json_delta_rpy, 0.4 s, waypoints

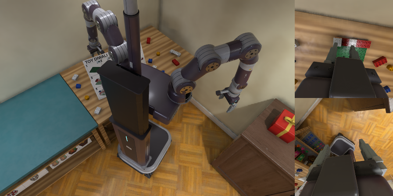R 286 -429 134, 0 0 -100, -67 -74 0, 94. L 211 600 91, 10 27 -96, 94 -34 0, 40. Base. Camera -508 -346 1148, 47 29 -83, 54 -84 0

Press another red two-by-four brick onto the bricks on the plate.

{"right": {"position": {"x": 0.4, "y": -0.1, "z": -0.2}, "rotation": {"roll": 0.1, "pitch": 0.0, "yaw": 0.0}}, "left": {"position": {"x": 6.4, "y": -4.0, "z": 0.6}, "rotation": {"roll": 0.1, "pitch": -0.1, "yaw": -1.2}}, "base": {"forward": 0.2, "left": -0.1, "turn_left": 0.0}}
